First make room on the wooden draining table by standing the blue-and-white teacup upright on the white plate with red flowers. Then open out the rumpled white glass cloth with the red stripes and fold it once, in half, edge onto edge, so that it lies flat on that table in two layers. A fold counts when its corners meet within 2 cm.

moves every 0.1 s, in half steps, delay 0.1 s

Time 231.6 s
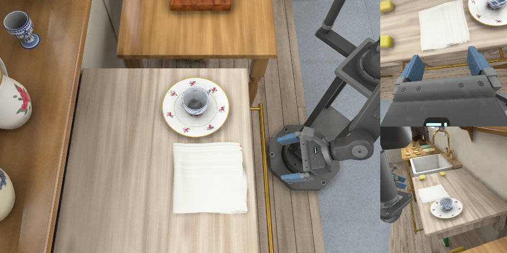C566 R556725324418557501501500600094

hold
hold
hold
hold
hold
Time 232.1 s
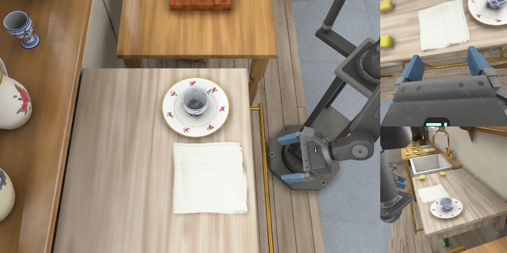C566 R556726324418557501501500600094

hold
hold
hold
hold
hold
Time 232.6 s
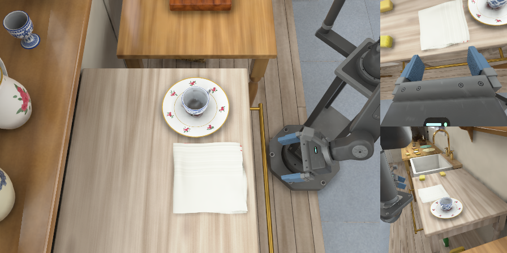C566 R556726324418557501501500600094

done
